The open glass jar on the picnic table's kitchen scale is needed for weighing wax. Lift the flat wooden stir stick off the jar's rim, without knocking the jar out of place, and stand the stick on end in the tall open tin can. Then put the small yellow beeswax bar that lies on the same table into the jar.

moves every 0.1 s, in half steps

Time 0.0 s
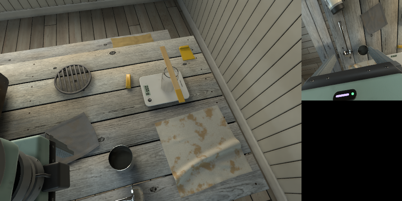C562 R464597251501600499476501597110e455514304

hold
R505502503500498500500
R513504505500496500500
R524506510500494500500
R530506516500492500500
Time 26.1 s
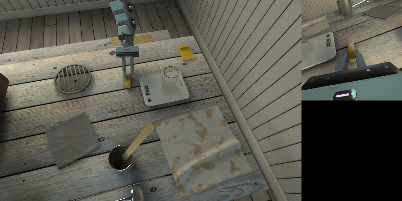C562 R479681373505553416400500494024e452592442

hold
hold
hold
R503492499
R503484499
R502474501
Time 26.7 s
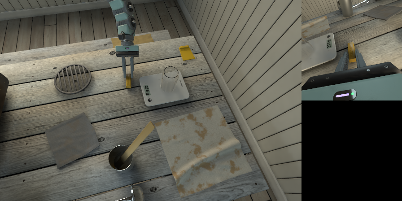C562 R480679372505553416400500494024e453590444

R500468500
R504460500
R512452504500502500500
R518446505500504500500
R525440508500506500500
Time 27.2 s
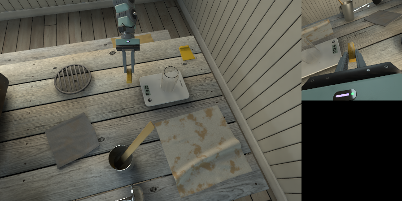C562 R482668373505554416400501495024e457579449

R530440507500506500500
R536442505500506500500
R540444505500506500500
R544448502502506501500
R548454503503508499500
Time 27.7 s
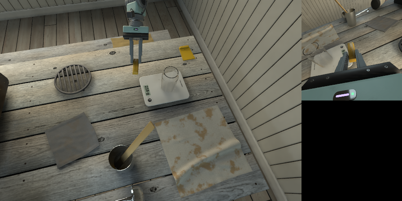C562 R491653375500556417400500500024e467564450

R551456502504508500500
R552460500506506501500e534462482
R551462497507506499500
R554466501510508498500
R557468503513508498500
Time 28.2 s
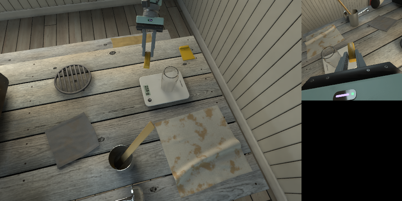C562 R504642375494562422400500508024e477552445

R559470499515506497500
R553474494517506498500
R553476494522504498500
R554476492524504497500
R546480490527502496500e548430437
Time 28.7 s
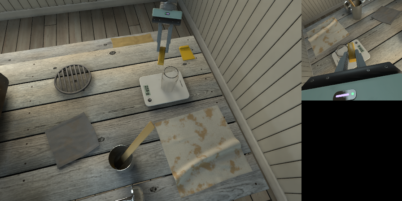C562 R519635374492575435401500513024e490539434

R539482491527500496500e548422430
R531488493529498497500e540428424
R525490491529498497500e528436420
R520494488529496497500e517448419
R513496489529494497500e510454415
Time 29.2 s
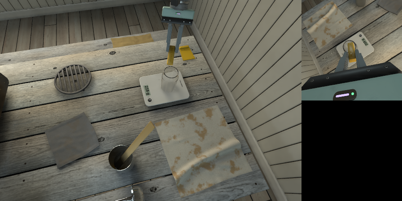C562 R528631372495589455401500511024e499522415

R511498488529494497500e511454404
R510496489529492497500e511454396
R506498489528490499500
R506498489528490499500
R499502488527490500500e497482419
